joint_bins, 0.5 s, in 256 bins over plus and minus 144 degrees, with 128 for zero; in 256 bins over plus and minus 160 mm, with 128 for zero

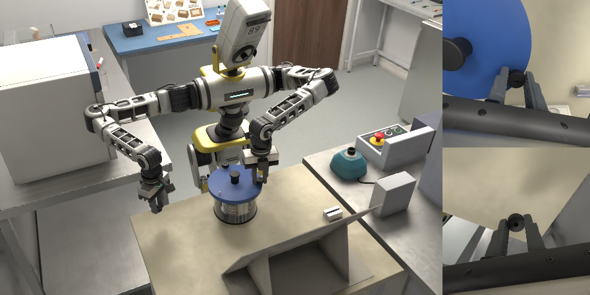R joints 115 86 -119 116 -90 85 -12, 350 -394 78, 0 0 -100, 66 -75 0, 25. L joints 113 3 -108 84 115 -77 64, 420 -50 144, 0 0 -100, 18 98 0, 25. Torso joints 407. Base. Camera 1375 -503 1061, -76 26 -59, 34 94 -3

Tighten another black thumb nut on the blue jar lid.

128 128 128 128 128 128 128 46 124 129 133 128 123 124 74 46 130 128 128 128
